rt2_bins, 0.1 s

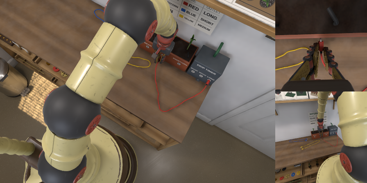R 662 -12 64, 4 0 -100, 2 -100 0, 12. Base. Camera 140 -157 986, 31 15 -94, 53 -85 4

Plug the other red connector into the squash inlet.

0 130 127 128 128 128 128 254 128 128 128
